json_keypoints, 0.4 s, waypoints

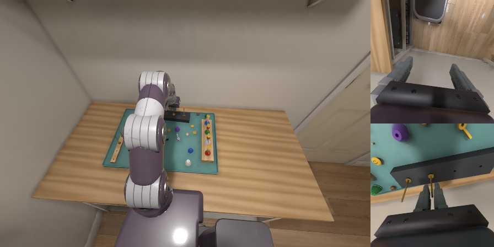R 67 -731 891, -3 -34 -94, 100 -8 0, 14. L 404 87 1075, 0 0 -100, 0 100 0, 94. Base. Head -86 52. Camera -54 -78 1588, 4 -61 -79, -100 -7 0
{"right": {"points": [70.5, -690.2, 1003.7, 50.1, -729.4, 890.9, 83.9, -732.0, 890.7]}, "left": {"points": [403.8, 87.3, 1194.6, 403.6, 144.5, 1074.7, 403.6, 30.5, 1074.5]}, "base": [0.0, 0.0, 0.000], "head": [-1.499, 0.909]}

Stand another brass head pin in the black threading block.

{"right": {"points": [70.1, -690.0, 1007.7, 49.6, -729.2, 894.9, 83.4, -731.8, 894.8]}, "left": {"points": [403.7, 87.4, 1194.7, 403.5, 144.6, 1074.8, 403.5, 30.6, 1074.6]}, "base": [0.0, 0.1, 0.000], "head": [-1.497, 0.909]}
